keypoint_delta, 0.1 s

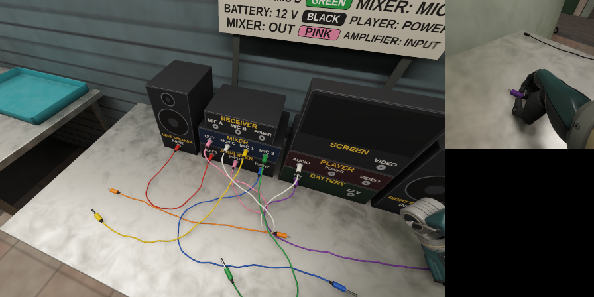R 636 653 119, 53 85 3, 6 0 -100, 4, tips 18 32 106, 18 59 107, 7 44 74, -10 40 66, -21 39 59. Base. Camera 649, 0 74 67, 100 0 0

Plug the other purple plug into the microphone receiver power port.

R499496500501500496500500505t501514493i503487492m500500498r500500497l501500497 B500500500
